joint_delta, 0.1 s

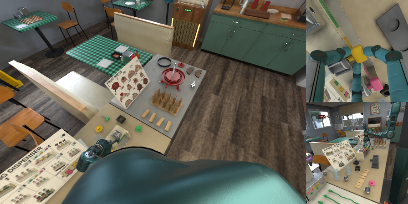R joints -43 -3 110 -40 -91 -120, 353 142 149, 2 -7 -100, -90 43 -5, 30, tips 0 -22 151, 20 11 151, -21 12 151. Torso joints 839. Base. Head -25 55. Camera 95 -30 923, 52 -24 -82, -42 -91 0

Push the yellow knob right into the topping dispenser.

R501496502502504500502t500498500i501500500m498501500 B500500500
